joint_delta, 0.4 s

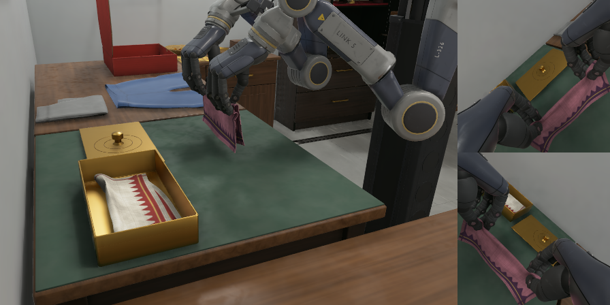R joints -36 5 40 125 10 -94 -7, 407 -166 109, -2 12 -99, 99 15 -1, 0, tips 16 43 123, 21 56 126, 4 54 125, -12 50 122, -27 52 109. L joints -21 18 -13 110 1 -90 16, 424 -26 112, -4 -11 -99, -93 36 0, 0, tips 17 -43 123, 22 -56 127, 5 -53 125, -12 -48 121, -27 -49 109. Torso joints 572. Base. Camera 804 659 359, -45 -80 -41, -88 48 1

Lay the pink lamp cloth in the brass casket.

R445571432452402505569500t500505499i499493498m500499500r500500500l500500500 L583508551508569476382501t499496498i499508497m499501499r500500500l500500500 B500500500
